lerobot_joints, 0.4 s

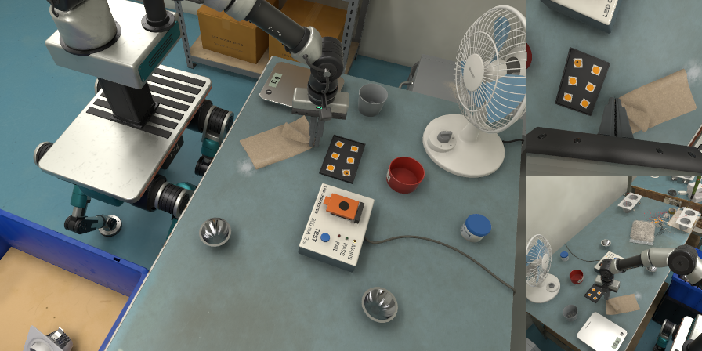R joints -77 64 25 68 -28 53 94, 10 626 29, 0 0 -100, 22 -98 0, 2. Torso joints 186. Camera 702 757 890, -52 -21 -83, -37 93 -1
{"j1.pos": -77.5, "j2.pos": 64.1, "j3.pos": 24.7, "j4.pos": 68.2, "j5.pos": -27.9, "j6.pos": 53.3, "j7.pos": 93.6, "grip.pos": 1, "t1.pos": 185.8}

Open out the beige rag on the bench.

{"j1.pos": -76.4, "j2.pos": 64.4, "j3.pos": 22.6, "j4.pos": 67.3, "j5.pos": -25.7, "j6.pos": 53.0, "j7.pos": 99.5, "grip.pos": 0, "t1.pos": 185.8}
